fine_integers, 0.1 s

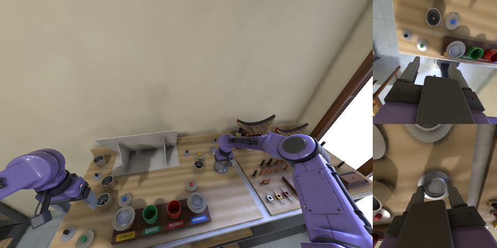R 593 -318 37, 0 0 -100, 3 -100 0, 59. L 388 300 245, 0 0 -100, 0 -100 0, 74. Base. Camera 136 -15 718, 80 -14 -58, -18 -98 0
59262,-31801,3688,-31364,-425,0,5859,38765,30022,24543,-31411,49,-54,7359,0,0,0

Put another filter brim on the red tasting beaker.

59311,-31602,6773,-31362,-562,3,4561,38792,30008,24543,-31410,49,-51,7359,3,1,1
